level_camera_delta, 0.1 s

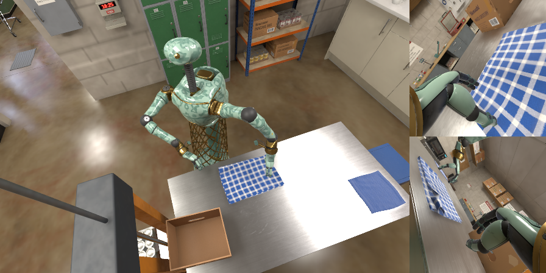R -152 1043 477, 32 78 -54, 65 -60 -47, 23, tips 13 22 104, 18 57 105, 3 57 105. L 236 1059 462, 0 100 0, 5 0 100, 71, tips 13 3 104, 17 -81 105, 3 -82 105. Camera 1122, -9 83 55, 99 11 0

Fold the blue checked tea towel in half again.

R526500507513505488501t500500500i500500500m500500500 L500500500500500500501t500501500i500500500m500500500
